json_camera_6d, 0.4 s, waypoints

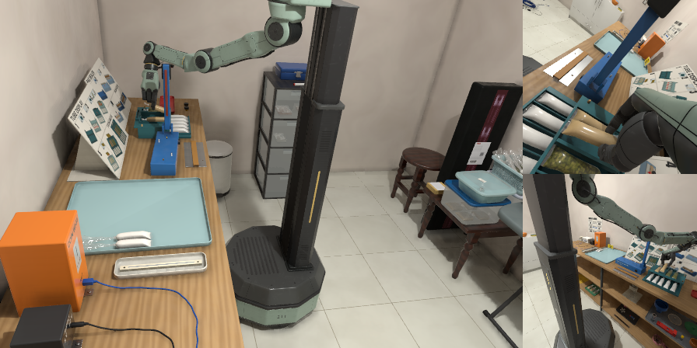R -532 -343 1910, -14 82 56, 8 57 -82, 8, tips 20 38 148, 22 76 150, 8 54 76, -14 52 67. Base. Camera 836, 9 -86 -50
{"arm": {"position": [-0.532, -0.343, 1.910], "rotation": [0.987, 0.069, 0.144, 0.079, 0.573, -0.815], "gripper": 0.008, "thumb": [0.020, 0.038, 0.148], "index": [0.022, 0.076, 0.150], "middle": [0.008, 0.054, 0.076], "ring": [-0.014, 0.052, 0.067]}, "base": [0.000, 0.000, 0.000]}

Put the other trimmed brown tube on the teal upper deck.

{"arm": {"position": [-0.538, -0.334, 1.915], "rotation": [0.981, 0.042, 0.190, 0.128, 0.595, -0.794], "gripper": 0.000, "thumb": [0.023, 0.057, 0.143], "index": [0.024, 0.057, 0.144], "middle": [0.008, 0.054, 0.076], "ring": [-0.014, 0.051, 0.067]}, "base": [0.000, 0.000, 0.000]}
